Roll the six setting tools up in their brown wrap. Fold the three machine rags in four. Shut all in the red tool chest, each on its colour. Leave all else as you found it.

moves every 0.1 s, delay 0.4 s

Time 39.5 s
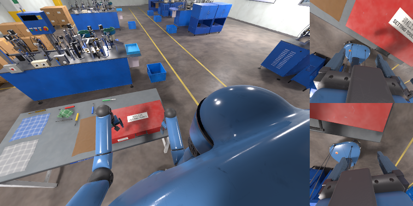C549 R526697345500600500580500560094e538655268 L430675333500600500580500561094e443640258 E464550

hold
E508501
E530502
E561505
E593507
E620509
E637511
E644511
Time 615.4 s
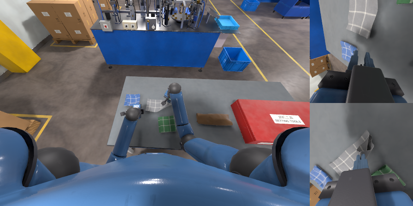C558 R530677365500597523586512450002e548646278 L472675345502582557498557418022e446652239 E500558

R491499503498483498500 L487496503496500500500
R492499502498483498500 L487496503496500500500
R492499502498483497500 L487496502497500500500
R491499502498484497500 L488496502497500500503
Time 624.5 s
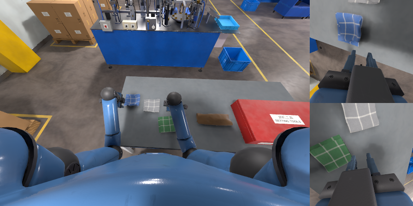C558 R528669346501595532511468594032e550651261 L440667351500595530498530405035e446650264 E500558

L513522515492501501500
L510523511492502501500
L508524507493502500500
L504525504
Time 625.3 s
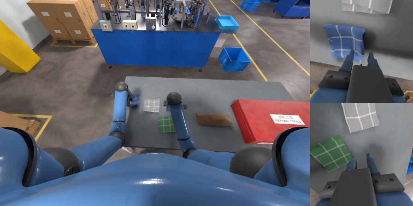C558 R528669346502595532511468594032e550651261 L449685363500600508493508401043e448645280 E500558

hold
L500499500
hold
hold
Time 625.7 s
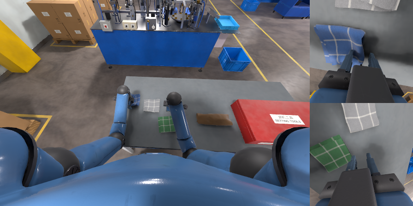C558 R528669346502595532511468594032e550651261 L449693363500600509493509401047e448645279 E500558

hold
hold
L500500500
L500502500
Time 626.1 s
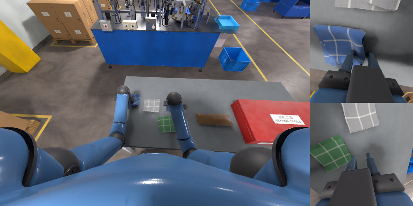C558 R528669346501595532511468594032e550651261 L449693363500600509493509401045e448645278 E500558

L500502500
L500502500
L500502500
L500503500
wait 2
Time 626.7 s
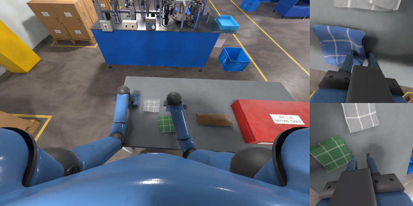C558 R528669346501595532511468594032e550651261 L449694363500600509493509401045e448645278 E500558

L500503501500500500494
L500503502
L500502503500500500488
L500502504
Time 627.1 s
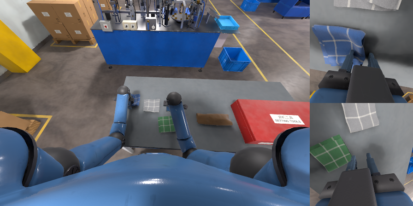C558 R528669346501595532511468594032e550651262 L449694363500600509493509401044e448645279 E500558

L500501504501500500494
L501502504
L501502503500500500494
L500502503
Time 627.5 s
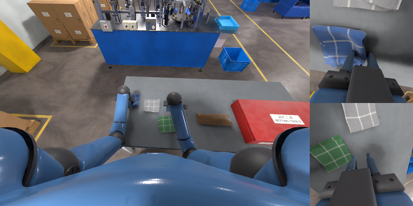C558 R528669346501595532511468594032e550651262 L449694364500600508493508401034e448645280 E500558

L500502503500500500494
L500502503
L500502503500500500495
L500502503
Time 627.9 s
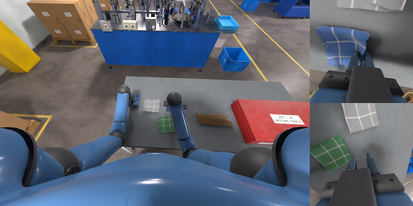C558 R528669346501595532511468594032e550651261 L450694365500600509493509401022e448645281 E500558

L500502502500500500496
L500502502
L501502503
L501502503
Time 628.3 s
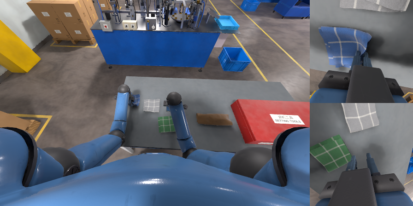C558 R528669346501595532511468594032e550651261 L449694367500600509493509401012e448644282 E500558

L500502503
hold
hold
hold
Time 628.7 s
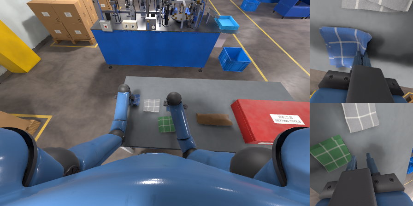C558 R528669346501595532511468594032e550651261 L450694368500600509493509401009e448644283 E500558

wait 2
L500498501
L500495501501500500500
L499491501502500500500
L499488501503500500500
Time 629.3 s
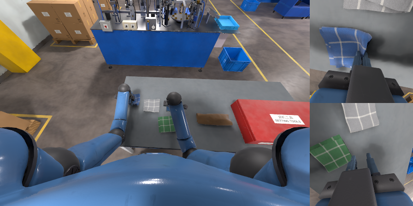C558 R528669346501595532511468594032e550651261 L450694368500600509493509401009e448643283 E500558

L501486501503500500500
L502486500502500500500
L501488501502500500500
L501490501502500500495
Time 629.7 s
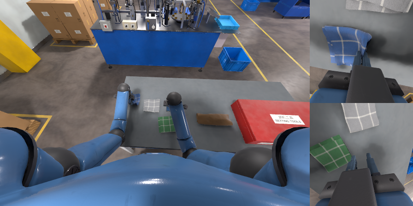C558 R528669346502595532511468594032e550651261 L450691368500599511493511401007e448644282 E500558

L501492501
L500494500501501500500
hold
L500499500
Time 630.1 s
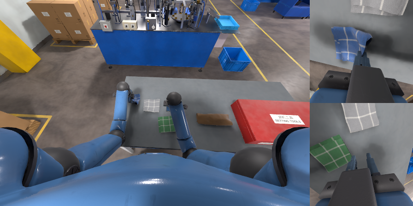C558 R528669346501595532511468594032e550651261 L450686369500599515493515401005e448644282 E500558

hold
hold
hold
hold
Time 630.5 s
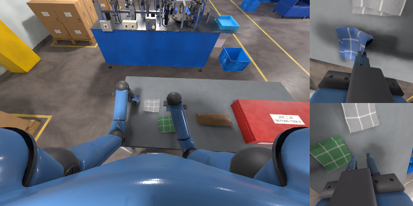C558 R528669346501595532511468594032e550651261 L450683369500599516492516402003e449644282 E500558

R504499495501500500505 L500495501502499500500
R509499489503499499504 L500490503
R513501484506498499500 L499485503503499499500
R514502481507498499505 L499482503504499499500
R511502480507498499500 L499481501504499500500
R508503481507498499500 L499480500503499500500
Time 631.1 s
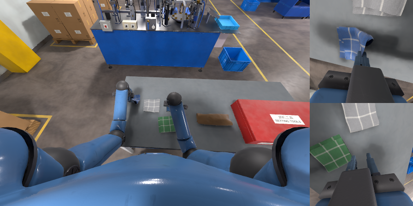C558 R528669345502595532511468594032e551651260 L450683369500598517493517402003e449644281 E500558

R503505481507497499500 L499480499503499499500
R500507480507497499500 L498480498504499499500
R499509480507497499505 L498481496504499500500
R499510480506497499500 L498481493503498500500
